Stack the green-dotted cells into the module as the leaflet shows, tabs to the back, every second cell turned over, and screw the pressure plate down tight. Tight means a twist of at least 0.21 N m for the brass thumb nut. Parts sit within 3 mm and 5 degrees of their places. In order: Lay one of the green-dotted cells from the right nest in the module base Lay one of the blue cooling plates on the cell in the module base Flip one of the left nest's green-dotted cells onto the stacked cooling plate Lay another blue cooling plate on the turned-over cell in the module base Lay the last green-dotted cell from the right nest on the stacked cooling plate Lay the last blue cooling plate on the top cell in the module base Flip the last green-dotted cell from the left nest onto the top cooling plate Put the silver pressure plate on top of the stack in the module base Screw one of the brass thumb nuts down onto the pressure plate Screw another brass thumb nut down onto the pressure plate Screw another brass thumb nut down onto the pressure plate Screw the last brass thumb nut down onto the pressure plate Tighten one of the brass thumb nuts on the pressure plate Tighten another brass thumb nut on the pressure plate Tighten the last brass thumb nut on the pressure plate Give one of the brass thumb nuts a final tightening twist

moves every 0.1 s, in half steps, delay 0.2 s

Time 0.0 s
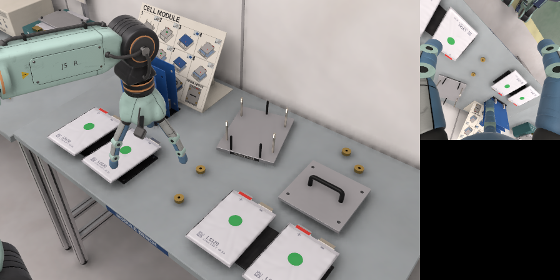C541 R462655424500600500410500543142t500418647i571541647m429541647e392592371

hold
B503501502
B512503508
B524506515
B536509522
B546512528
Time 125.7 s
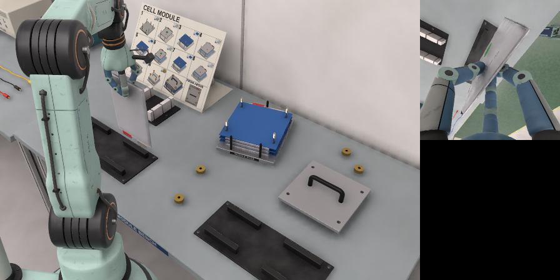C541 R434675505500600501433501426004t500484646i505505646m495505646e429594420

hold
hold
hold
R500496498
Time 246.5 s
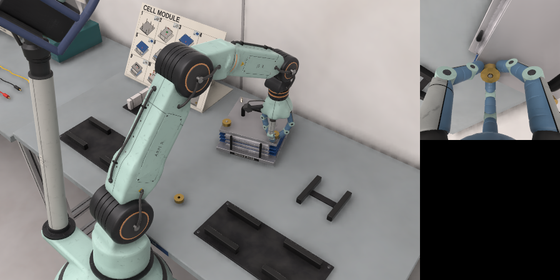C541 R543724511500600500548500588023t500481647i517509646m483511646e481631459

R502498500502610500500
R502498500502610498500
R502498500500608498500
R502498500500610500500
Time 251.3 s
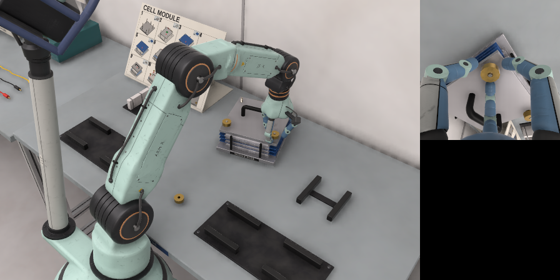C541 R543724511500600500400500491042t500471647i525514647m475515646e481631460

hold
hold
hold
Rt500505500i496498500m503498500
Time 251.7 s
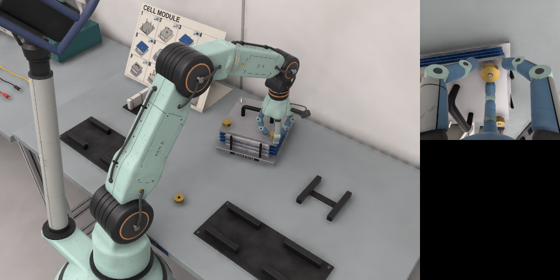C541 R543724511500600500411500454042t500471647i525514647m475515646e481631460

hold
Rt500505500i496497500m503498500
Rt500505500i496497500m503498500
Rt500505500i496497500m503498500
Rt500505500i495498500m503498500
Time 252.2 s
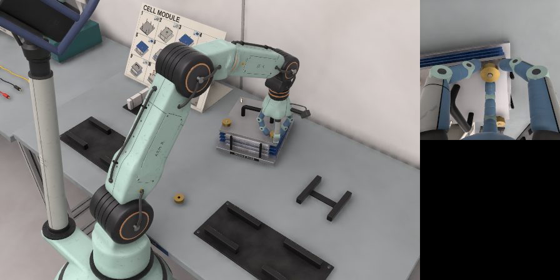C541 R543724511500600500411500454032t500477647i521512647m479513646e481631460

Rt500501500i495498500m503498500
Ri499500500m503498501
R498500500500524500500t500504498i497498498m502499499
R498502500500568500500t500508497i492495496m507496497
R500502500500598500500t500512495i487493493m511493494
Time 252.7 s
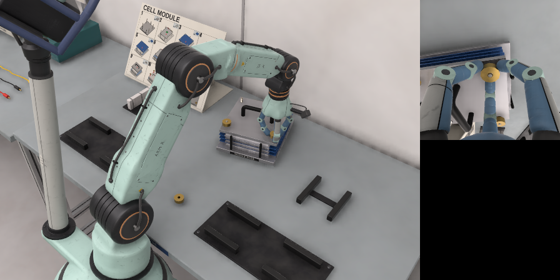C541 R543724511500600500410500457027t500479647i518510647m481511647e481631460

R500500500500610500500t500512495i486493493
R498500500500612500500
R498500500500610500500
R498500500500610500500
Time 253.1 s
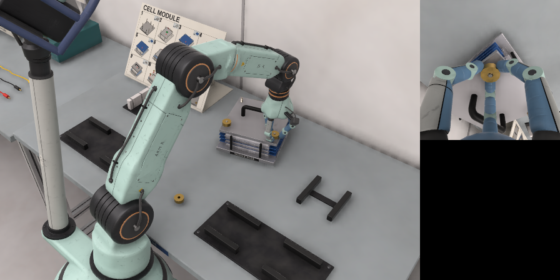C541 R543724511500600500404500528024t500480646i517510646m483510646e481631459

R498500500500610500500
R500500500500612500500
R500500502500610500500
R498498502500608500500
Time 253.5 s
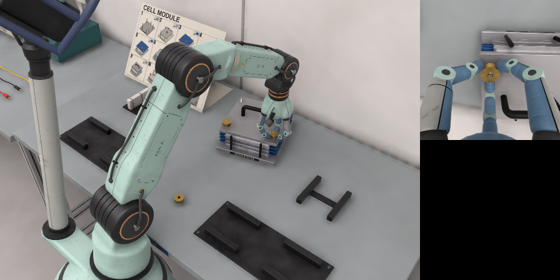C541 R543724511500600500457500590024t500481646i517510646m482510646e481631459

R500498502502610500500
R500500502502610500500
R500498502500610500500
R500498502500610500500i488492494m511495495
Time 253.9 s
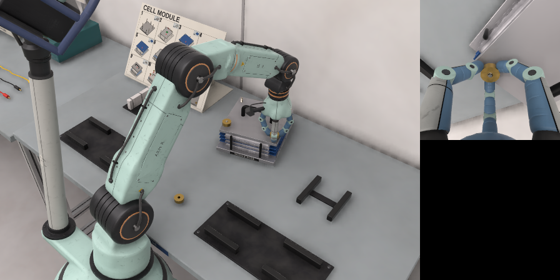C541 R543724511500600500538500593024t500480646i517510646m482510646e481631459

R500498502502608500500
R500498500502610500500
R500498502500610500500
R500500502500610500500
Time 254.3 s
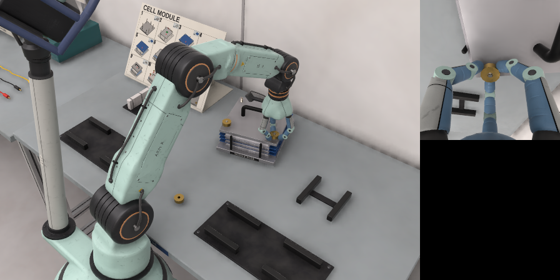C541 R543724511500600500594500534024t500481646i517509646m483510646e481631459

R502500500500610500500
R502498500500610500500
R500498500500610500500
R500498500500610498500
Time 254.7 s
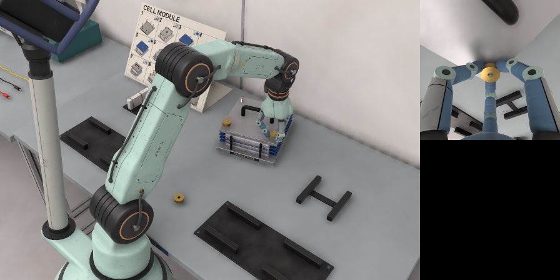C541 R543724511500600500588500452024t500481646i518509646m483511646e481631459

R500498500500610500500m510493494
R500498500500610500500
R500498500500610500500
R500498498500610500500
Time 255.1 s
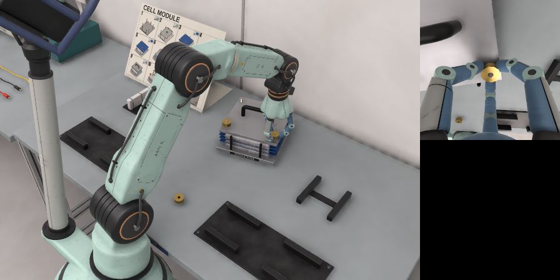C541 R543724511500600500524500403024t500481646i518509646m483511646e481631459

R500498498500610500500
R500498498498586500500i485494493
R500498498498542500500i483498493m510492495
Ri481501493
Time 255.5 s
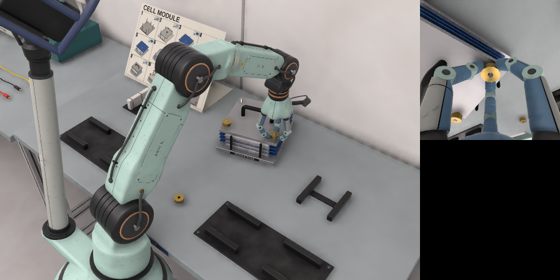C541 R543724511501600500446501416024t500481646i520505647m483511646e480631459

hold
R498498498500500502500i480503493m510491494
hold
hold
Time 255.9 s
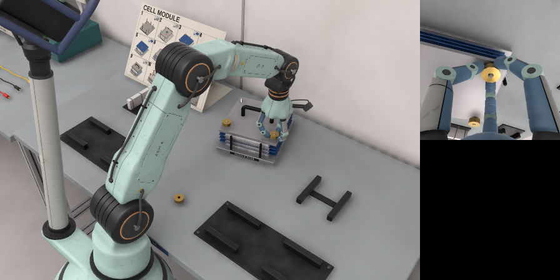C541 R544724511501600500437500422024t500481646i520504646m483511646e481631460

Rt500505498i491499497m505495497
Rt500499500i500499500m501500500
Rt500498500i502501500m499501500
Rt500496500i504502500m497502500
